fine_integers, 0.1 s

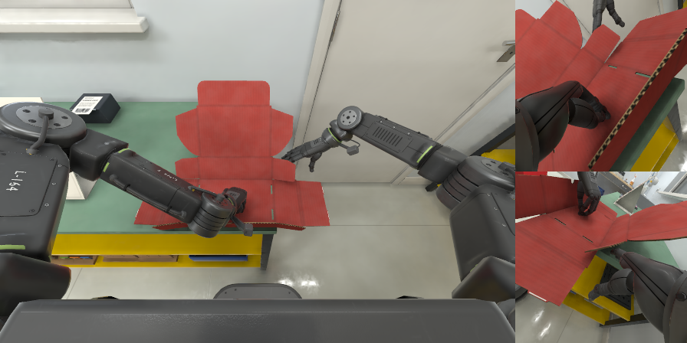R 512 -170 781, -19 1 -98, 6 100 0, 81, tips 15 24 105, 23 120 81, 4 129 86, -15 122 82, -32 104 71. L 367 51 773, 1 0 -100, -95 31 -1, 0, tips 12 -42 102, 18 -37 104, 5 -40 104, -10 -42 102, -23 -44 92. Base. Head 0 54. Camera 124 -1 1307, 58 0 -81, 0 -100 0
51244,-17028,78089,-824,-29508,-19,8060,1507,2419,10520,2293,12047,8120,397,12897,8585,-1516,12204,8157,-3182,10380,7145,36674,5103,77311,-18384,25395,-82,0,1177,-4169,10178,1765,-3701,10359,513,-4050,10355,-1026,-4243,10233,-2271,-4373,9219,0,0,0,-14,9488

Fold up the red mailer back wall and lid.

51493,-18724,77901,-752,-29943,430,8060,1467,2445,10519,2355,12103,8080,385,12812,8657,-1521,12202,8159,-3174,10380,7147,36654,5180,76519,-18435,25401,-11,0,1811,-6998,8246,1581,-2132,9408,460,-3155,9869,-1025,-4244,10236,-2263,-4444,9216,13,-23,-1,-29,9482
